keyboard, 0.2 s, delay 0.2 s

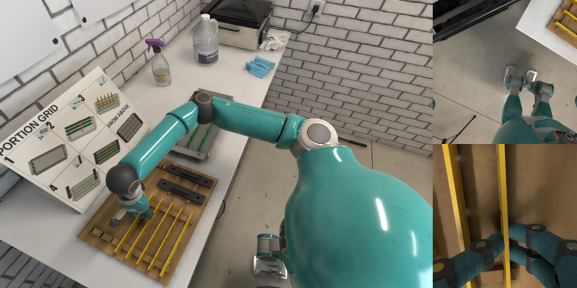R -226 693 262, -8 100 3, -92 -9 39, 0, tips 0 -7 145, 12 8 146, -12 8 146. L -41 375 -49, 0 100 0, -9 0 100, 126, tips 0 75 145, 12 -74 147, -12 -74 147. Base. Camera 730, 2 79 62, 100 -2 0

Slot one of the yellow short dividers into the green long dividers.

R> r12
